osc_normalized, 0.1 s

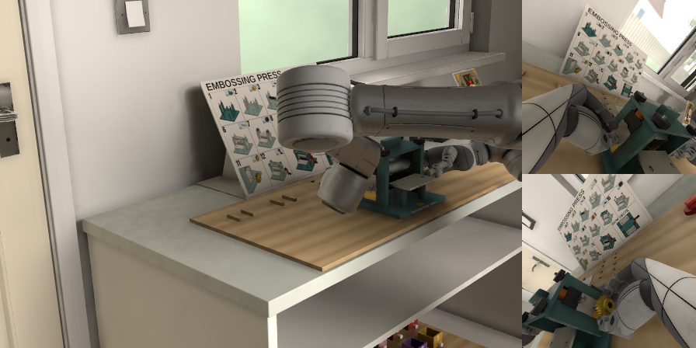R 550 -97 814, -2 98 -20, 98 -3 -21, 28, tips 15 28 134, 26 73 135, 6 72 136, -11 46 62. L 558 113 831, -2 -93 -38, -100 2 0, 5, tips 17 -40 134, 25 -61 136, 7 -61 135, -11 -43 71. Base. Camera -283 1229 1281, 69 -67 -29, -70 -71 -3

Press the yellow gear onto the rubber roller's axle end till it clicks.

[0.005, 0.009, 0.005, -0.006, 0.006, -0.002, 0.74, 0.000, 0.000, 0.000, 0.000, 0.000, 0.000, 0.000, 0.000, 0.000, 0.000, 0.000, 0.000, 0.003, -0.013, 0.000, 0.000, 0.000, 0.000, 0.91, 0.000, 0.000, 0.000, 0.000, 0.000, 0.000, 0.000, 0.000, 0.000, 0.000, 0.000, 0.000, 0.000, 0.000, 0.000]
